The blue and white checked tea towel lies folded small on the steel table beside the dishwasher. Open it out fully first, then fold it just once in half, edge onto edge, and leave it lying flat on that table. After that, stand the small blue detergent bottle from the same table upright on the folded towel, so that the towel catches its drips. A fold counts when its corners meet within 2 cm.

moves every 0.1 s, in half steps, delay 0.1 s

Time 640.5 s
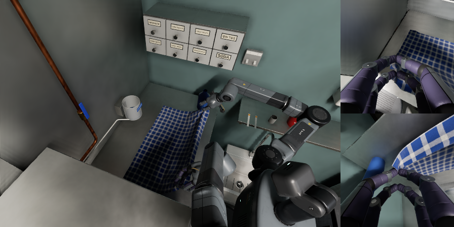C551 R564719454466583543422500438000t522493676i522512677m478506678r478494678e683670382 L516718322434575496496502600000t523505677i522492678m478490677r478509677e522609245

R499392483509498505500e508508491 L492396486504500505500
R499394486509500505500 L492396486504500505500
R502396485507500507500 L494396487502500504500
R502394485507500507500 L496394488502500504500e495498443
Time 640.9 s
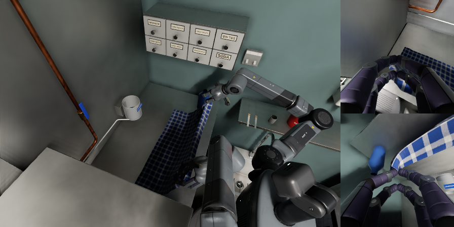C551 R564695451461579548422500437000t522493676i522512677m478506677r478494678e684670381 L514694319432573499497498600000t523505677i522492678m478490677r478509677e524605228

R501394487509500505500e493502512 L496394488502500504500e484508450
R498396485509500505500e490502517 L494396487503500502500e496504453
R499398486509500505500e487494518 L494400487503500502500
R506398487509502505500e486492519 L501400487504500505500
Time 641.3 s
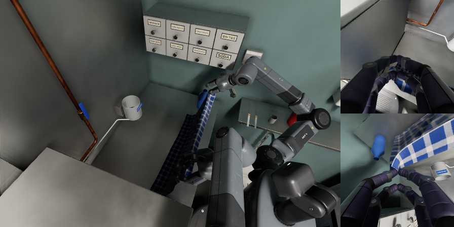C551 R564671447458574553422501437000t522493676i522512677m478506677r478494678e682670384 L513671316431572501497496600000t523505677i522492678m478490677r478509677e523606217

R513404487510502504500 L512404488505500503500
R519410488511502502500 L518410490504502500500
R521416489510502499500 L518416490504502500500
R519422488510502499500 L518422490504500500500
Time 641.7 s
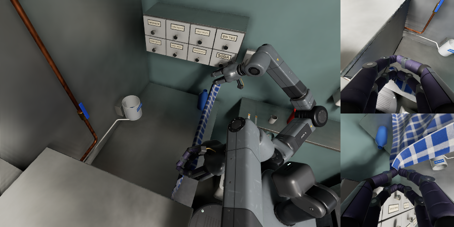C551 R567652445457570558421503438000t522493676i522512677m478506677r478494678e680668387 L516653314430571505499492600000t523505677i522492678m478490677r478509677e526605212

R515438491507502500500 L517438492
R510460495504502500500 L513458494502500501500e517492492
R506480499e493498507 L506480499
hold
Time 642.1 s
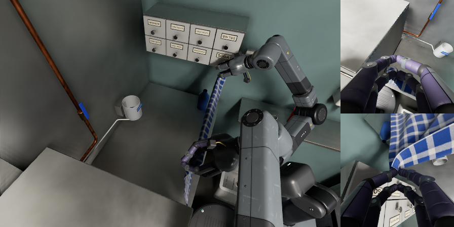C551 R570640443458567561421506440000t522493676i522512677m478506677r478494678e678664388 L520640313430571507499490599000t523505677i522492678m478490677r478509677e530604209

hold
hold
hold
hold
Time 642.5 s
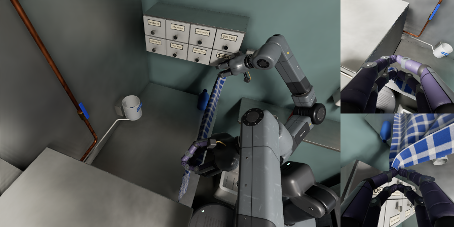C551 R570640444458567561420506440000t522493676i522512677m478506677r478494678e677665389 L519640313430571506499490599000t523505677i522492678m478490677r478509677e530603209

hold
hold
hold
hold
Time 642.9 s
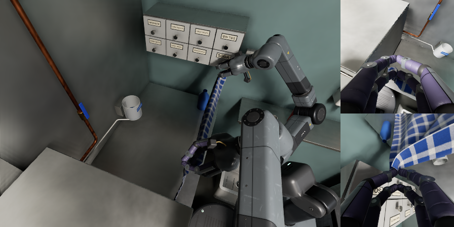C551 R571640444458567561420506440000t522493676i522512677m478506677r478494678e677665389 L519640313430571506499490599000t523505677i522492678m478490677r478509677e530603209

hold
hold
hold
hold
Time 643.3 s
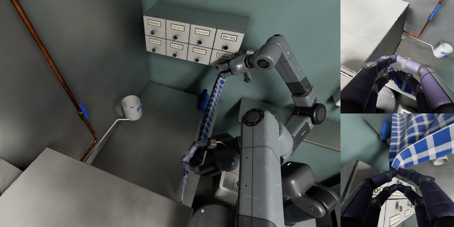C551 R571640444458567561420506440000t522493676i522512677m478506677r478494678e677665389 L519640313430571506499490599000t523505677i522492678m478490677r478509677e530603209

hold
hold
hold
hold
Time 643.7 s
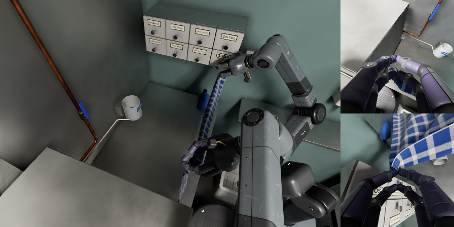C551 R571640444458567561420506440000t522493676i522512677m478506677r478494678e677665389 L519641313430571506499490599000t523505677i522492678m478490677r478509677e530603209

hold
hold
hold
hold
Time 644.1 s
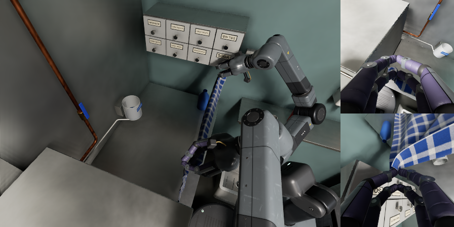C551 R571640444458567561420506440000t522493676i522512677m478506677r478494678e677665389 L519640313430571506499490599000t523505677i522492678m478490677r478509677e530603209

hold
hold
hold
hold
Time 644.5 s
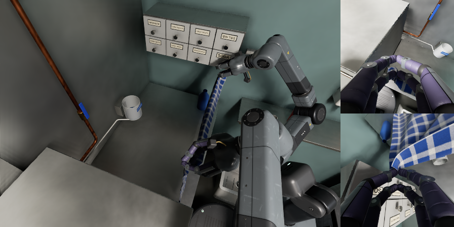C551 R571640444458567561420506440000t522493676i522512677m478506677r478494678e677665389 L519640313430571506499490599000t523505677i522492678m478490677r478509677e530603209

hold
hold
hold
hold
